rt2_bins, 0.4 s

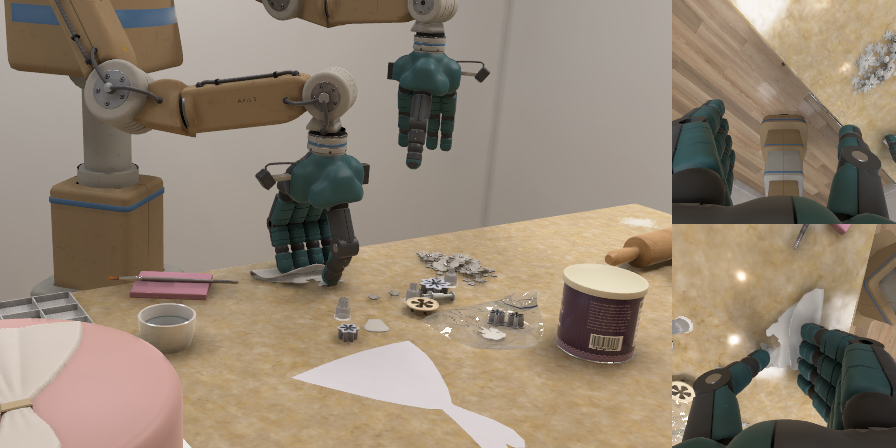R 559 -368 28, -2 2 -100, -70 71 3, 42, tips 0 -35 179, 43 33 183, 14 33 183, -14 33 183, -43 33 183. L 665 -9 155, 0 0 -100, 0 -100 0, 156, tips 0 97 180, 43 -93 183, 14 -93 183, -14 -93 183, -43 -93 183. Camera 815 -1515 456, -19 94 -30, 97 22 6

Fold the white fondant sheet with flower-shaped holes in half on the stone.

0 126 131 127 128 128 129 154 128 122 128 128 132 129 128 131 128 128 132 129 128 130 128 128 128 128 128 128 128 0 128 128 128 128 128 128 128 128 128 128 128 128 128 128 128
